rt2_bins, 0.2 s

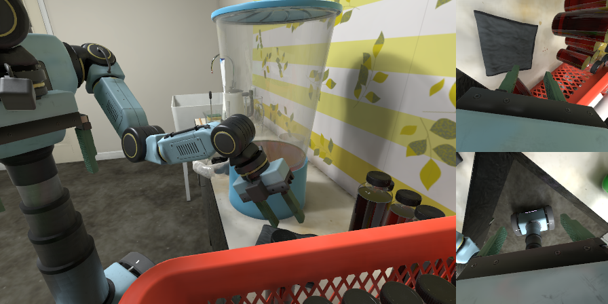R 411 -79 1060, 0 0 -100, 0 -100 0, 110. L 669 213 900, 53 13 -84, 84 7 54, 51. Camera 792 -176 1224, -52 76 -40, 83 55 -3

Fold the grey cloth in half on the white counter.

0 128 128 128 128 128 128 0 107 113 146 118 146 112 111
